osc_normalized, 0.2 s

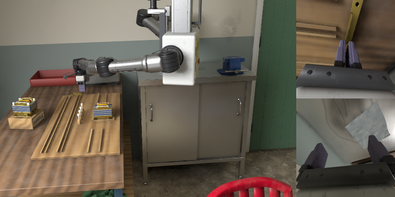R 48 -622 283, 0 0 -100, 0 100 0, 94. L 655 -45 50, 0 -1 -100, 24 -97 1, 6. Base. Camera -195 1794 703, 20 -92 -35, -98 -21 -2

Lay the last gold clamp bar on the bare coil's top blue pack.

[0.000, 0.000, 0.000, 0.000, 0.000, 0.000, -1.00, -0.003, 0.005, -0.068, 0.000, 0.000, 0.000, 0.67, 0.000, 0.000, 0.000]
